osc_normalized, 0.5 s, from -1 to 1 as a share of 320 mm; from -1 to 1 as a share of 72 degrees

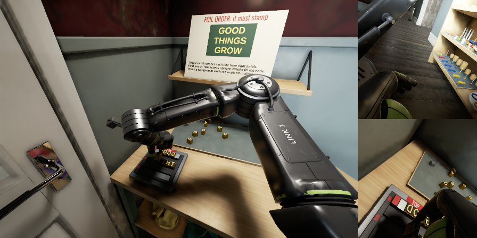R 473 -134 922, 0 1 -100, 68 -74 0, 9, tips 15 30 124, 15 63 125, 7 45 62, -10 43 56, -22 42 51. L -62 380 401, -65 51 -56, 66 75 -7, 96, tips 15 12 123, 21 -106 124, 4 -106 125, -13 -107 122, -28 -104 102. Base. Head -26 31. Camera 102 -39 1298, 77 -38 -51, -44 -90 0

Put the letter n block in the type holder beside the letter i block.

[0.002, -0.001, -0.066, 0.000, 0.000, 0.000, 1.00, 0.000, 0.000, 0.000, 0.000, 0.000, 0.000, 0.000, 0.000, 0.000, 0.000, 0.000, 0.000, 0.000, 0.000, 0.000, 0.000, 0.000, 0.000, 0.000, 0.000, 0.000, -1.00, 0.000, 0.000, 0.000, 0.000, 0.000, 0.000, 0.000, 0.000, 0.000, 0.000, 0.000, 0.000, 0.000, 0.000, 0.000, 0.000, 0.000, 0.000, 0.000, 0.000]
